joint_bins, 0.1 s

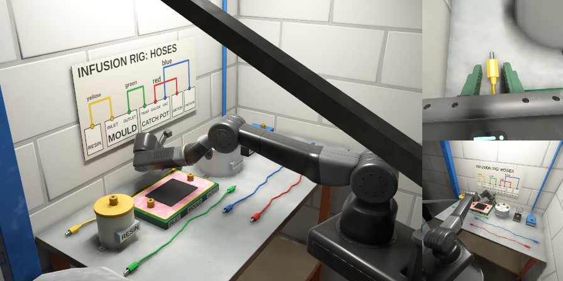R joints -29 90 19 -45 84 -70, 811 181 17, 23 -67 -71, -95 -32 0, 35. Torso joints 483. Base. Camera -464 939 782, 74 -54 -40, -60 -80 -1

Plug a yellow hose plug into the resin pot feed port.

128 128 128 128 128 128 0 128 128 128 128
